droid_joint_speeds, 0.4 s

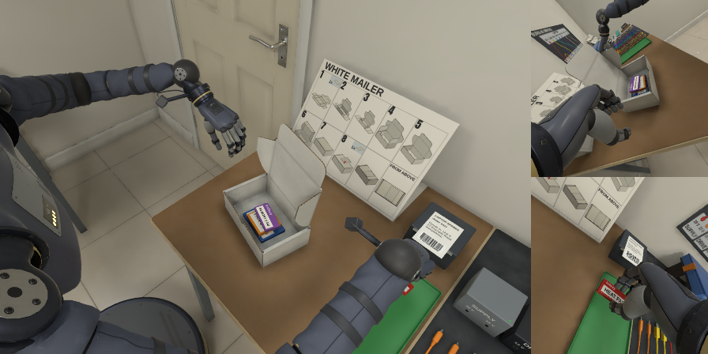R joints 42 37 -24 73 43 -67 2, 672 -357 883, 1 -1 -100, 99 11 0, 25, tips 15 26 124, 21 66 126, 4 66 125, -12 62 122, -28 62 109. L joints 45 47 -46 99 93 -62 -40, 525 143 934, 5 -20 -98, -28 94 -21, 40, tips 15 -19 125, 21 -74 125, 4 -74 125, -13 -75 122, -27 -77 109. Torso joints 704. Base. Camera 245 -478 1569, 37 55 -75, 84 -55 1

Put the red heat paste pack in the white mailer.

[-0.43, 0.21, 0.04, 1.09, -0.24, -0.41, 0.81, 0.89, 0.000, 0.000, 0.000, 0.000, 0.000, 0.000, 0.000, 0.000, 0.000, 0.000, 0.000, 0.000, 0.000, 0.000, 0.000, 0.00, 0.00, 0.00, 0.00, 0.00, 0.00, 0.00, 0.59, 0.000, 0.000, 0.000, 0.000, 0.000, 0.000, 0.000, 0.000, 0.000, 0.000, 0.000, 0.000, 0.000, 0.000, 0.000, -0.001, 0.000, 0.000, 0.000]
